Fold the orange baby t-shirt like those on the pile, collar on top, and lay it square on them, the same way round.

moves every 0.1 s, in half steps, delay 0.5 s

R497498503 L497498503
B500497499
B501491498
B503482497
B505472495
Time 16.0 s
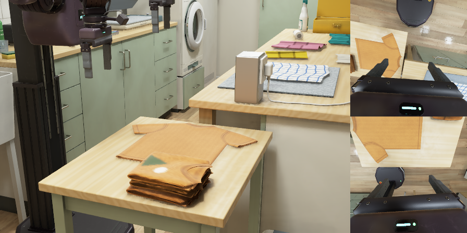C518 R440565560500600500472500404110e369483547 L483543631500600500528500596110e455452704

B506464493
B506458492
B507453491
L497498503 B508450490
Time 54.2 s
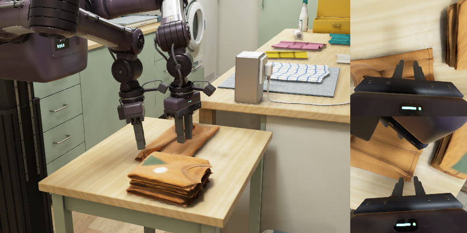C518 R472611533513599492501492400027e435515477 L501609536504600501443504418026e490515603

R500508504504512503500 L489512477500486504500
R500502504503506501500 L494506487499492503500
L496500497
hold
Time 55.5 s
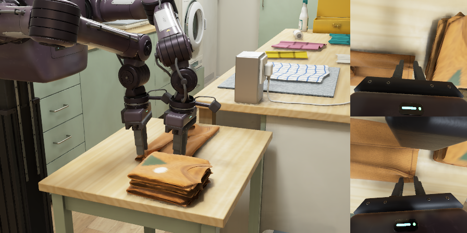C518 R472615534507600498482499402027e434519476 L498614524494600503463500407026e483520590

L513484540500500500494
L517480549
L520480555499500498490
L522480558
L521482561499500498487
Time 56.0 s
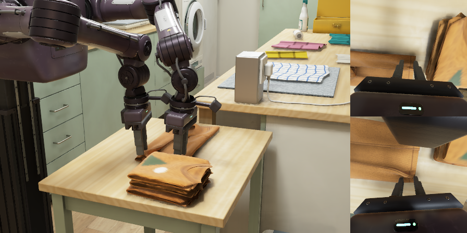C518 R472615534507600498482499402027e434519476 L498614524494600503463500407026e484519592

L522484563
L522488565499500498500
L519492566
L518496565499500498500
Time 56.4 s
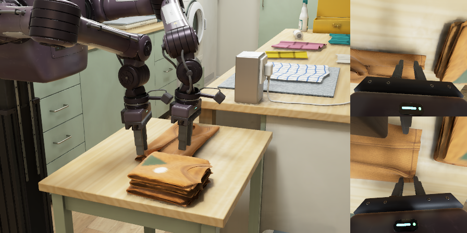C518 R472615534507600498482499402027e434519476 L503610535495600502463500407017e490515604

L517500563e506492553
L516504561499500498503e504492549
L515506557
L513510554499500498497
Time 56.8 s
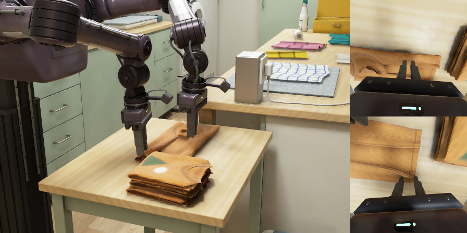C518 R472615534507600498482499402027e434519476 L508607549496600501463500407010e494513618

L510514548501500497500
L510514544501498497500
L508514539499500498504
L505512533499500498500
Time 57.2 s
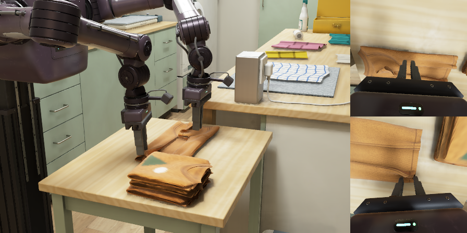C518 R472615534507600498482499402027e434519476 L512608563498600500463499407010e495511631

L502506519
hold
hold
hold
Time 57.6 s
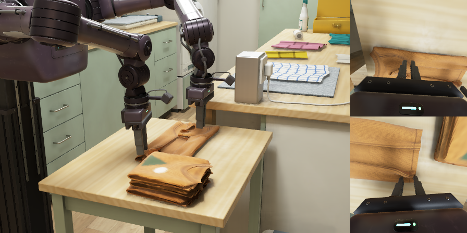C518 R472615534506600498482499402027e434519476 L515611573499600500464500407010e495512639

hold
hold
hold
hold
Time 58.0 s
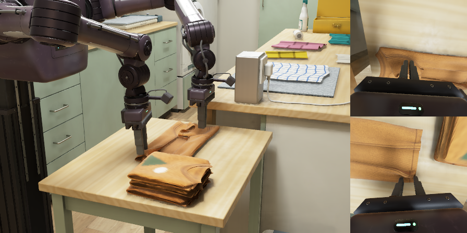C518 R472615534506600498482499402027e434519476 L516612577500600500464500407004e495513641

L497498499
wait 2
L497500499
hold
L496500502
L491502504
L485506505
L481508507499502498500
L482506509
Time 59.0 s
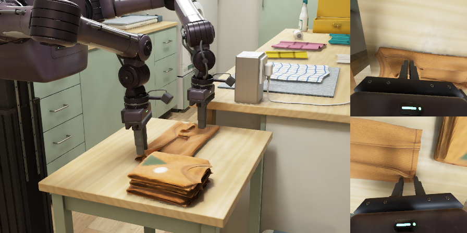C518 R472615534506600498482499402027e434519476 L516613576500600500464500407004e495513641

L482502509
L484500508
L481498507
L481498507
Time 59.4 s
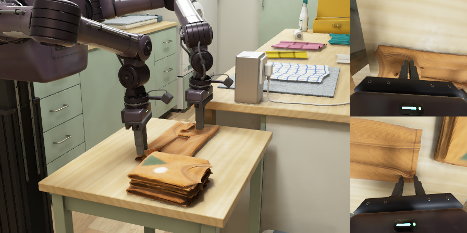C518 R472615534506600498482499402027e434519476 L513614577500600500463500407004e495514642

L482498509
L480500510
L480500510
L480502510
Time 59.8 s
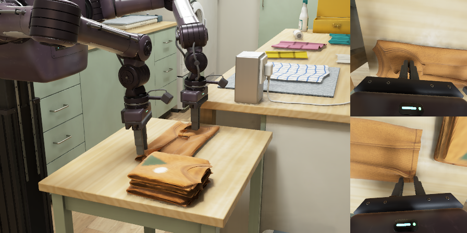C518 R472615534506600498482499402027e434519476 L510614579501600500463500407004e495514645

L480502510
L480504510
L480504510
L478504510
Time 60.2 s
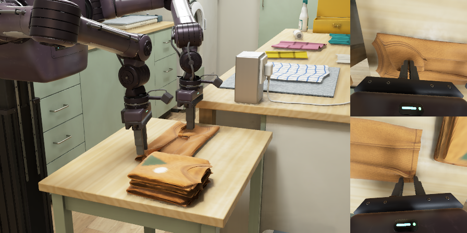C518 R472615534506600498482499402027e434519476 L506614581501600500463500407004e494514647

L479502512
L477502511e498496505
L477502511
L478502510
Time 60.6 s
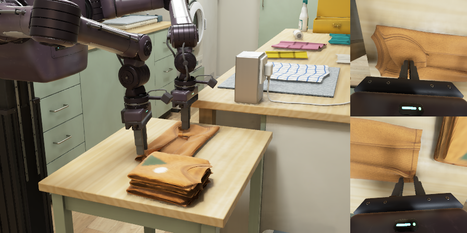C518 R472615534506600498482499402027e434519476 L502615583501600500463500407004e494515650

L479502508
L481498507
L484490503
L487480502
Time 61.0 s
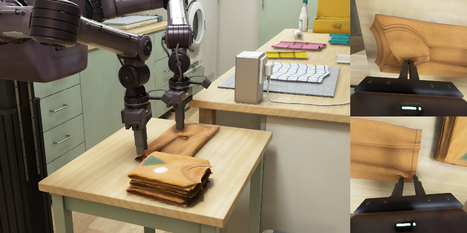C518 R472615534506600498482499402027e434519476 L497616585501600500463500407004e493514652

L487472500
L490470498
L493482499
hold
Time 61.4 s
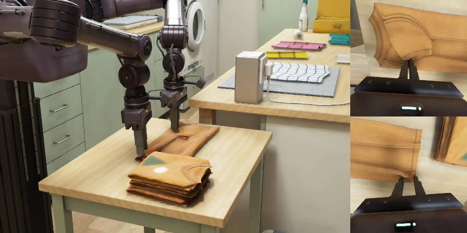C518 R472615534506600498482499402027e434519476 L494616587501600500463500407004e493514653

hold
hold
L497498499
L508496494500500500504
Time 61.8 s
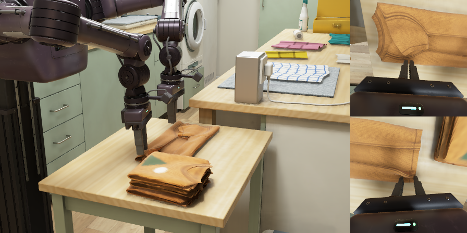C518 R472615534507600498482499402027e434519476 L492611587501600500463500407004e492512655

L526492485501500502500
L540490476501500502507
L543490470501500502500
L543490466501500502510
L543490461501500502500e509492449
L542492458501500502505
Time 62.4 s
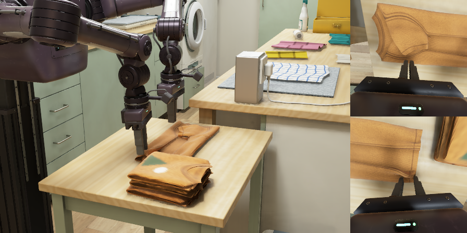C518 R472615534507600498482499402027e434519476 L494610586500600500463500407004e493512653

L537494453501498502500
L527496449502498504506
L515496448
L501498446501500502500
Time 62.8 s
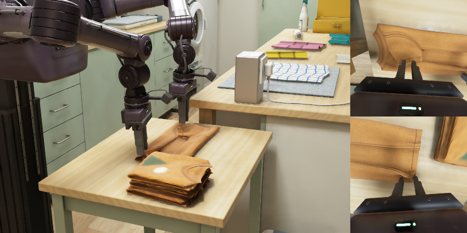C518 R472615534506600498482499402027e434519476 L504609579498600501463500407015e494511644

R498498501 L488500444
L479502434
L477506425500500500500
L474508419501500502504
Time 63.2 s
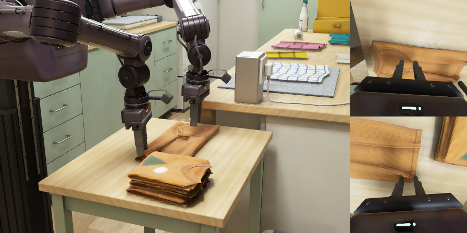C518 R472615534506600498482499402027e434519476 L511608568495600502464500407026e495511632

L474508419
R498500501 L476510427
R499500503 L477508438
L480510450498500501497
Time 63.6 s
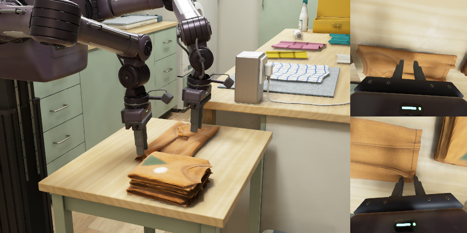C518 R472615534507600498482499402027e434519476 L509608554495600502464500407026e494513617

R500500504 L482510458
R502502504 L482512467
R501502502500502500500 L482514471500500500507
L484512477
